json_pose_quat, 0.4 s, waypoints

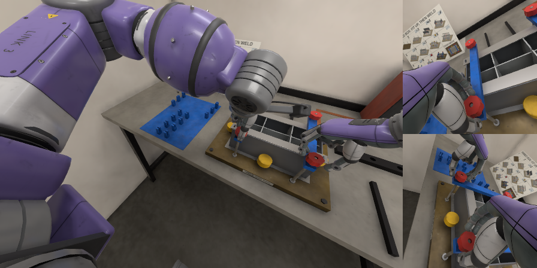R 488 -101 151, -1 -1 -100, 45 89 -1, 41, tips 15 19 125, 23 75 125, 6 75 125, -10 40 66. L 487 94 149, 1 0 -100, -96 -29 -1, 40, tips 14 -19 124, 24 -75 125, 7 -74 125, -10 -41 65. Base. Camera 171 42 437, 60 36 -71, 52 -85 0
{"right": {"position": [0.488, -0.101, 0.151], "rotation": [0.003, -0.231, -0.973, 0.004], "gripper": 0.041, "thumb": [0.015, 0.019, 0.125], "index": [0.023, 0.075, 0.125], "middle": [0.006, 0.075, 0.125], "ring": [-0.010, 0.040, 0.066]}, "left": {"position": [0.487, 0.094, 0.149], "rotation": [0.006, -0.804, 0.595, -0.004], "gripper": 0.040, "thumb": [0.014, -0.019, 0.124], "index": [0.024, -0.075, 0.125], "middle": [0.007, -0.074, 0.125], "ring": [-0.010, -0.041, 0.065]}, "base": [0.000, 0.000, 0.000]}

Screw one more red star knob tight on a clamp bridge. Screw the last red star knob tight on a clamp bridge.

{"right": {"position": [0.489, -0.103, 0.150], "rotation": [0.003, 0.171, -0.985, 0.000], "index": [0.024, 0.075, 0.125]}, "left": {"position": [0.487, 0.093, 0.148], "rotation": [0.008, -0.974, 0.228, 0.001], "gripper": 0.041, "thumb": [0.015, -0.019, 0.124]}}
